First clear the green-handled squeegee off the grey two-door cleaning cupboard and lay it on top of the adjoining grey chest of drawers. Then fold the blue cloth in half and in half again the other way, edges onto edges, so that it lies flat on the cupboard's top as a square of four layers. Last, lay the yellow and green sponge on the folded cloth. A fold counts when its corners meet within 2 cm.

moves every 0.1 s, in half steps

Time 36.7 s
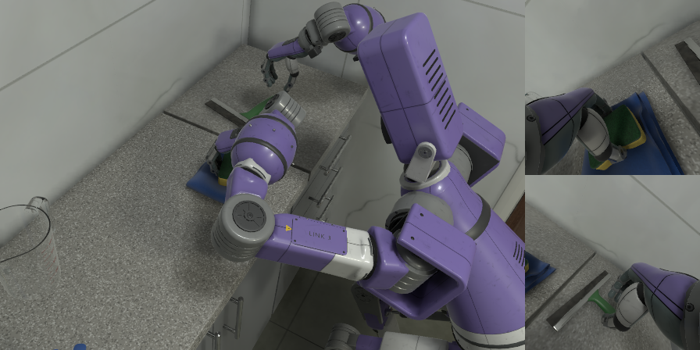C544 R524680517500600500411500546031t515524624i521570625m504570625r488570622e604663543 L498704463500600500598500480051t516489624i521423626m504424625r487427622e505666385

Lt499511500i500483500m500482500r500483501
Lt499512499i500483499m500482499r501483500
Lt500510499i500489499r500484498
Lt500505500r500491498
hold
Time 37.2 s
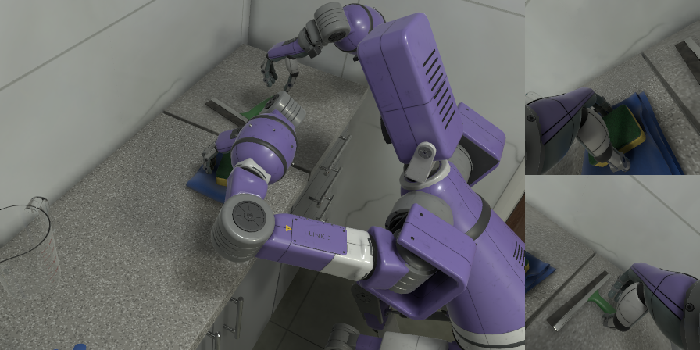C544 R524680517500600500411500546031t515524624i521570625m504570625r488570622e604663543 L498704463500600500598500480086t515504624i521403625m504403625r487403622e505666385

hold
hold
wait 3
L500492500
L500476500
L500452498
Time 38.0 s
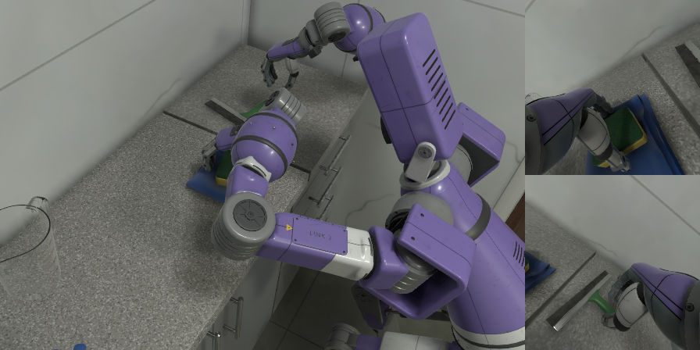C544 R524680517500600500411500546031t515524624i521570625m504570625r488570622e604663543 L498702463500600500598500480086t515504624i521403625m504403625r487402622e505665385

L497430494
L490420483
L482422466
L475432450e511474457
L470442445e511480451
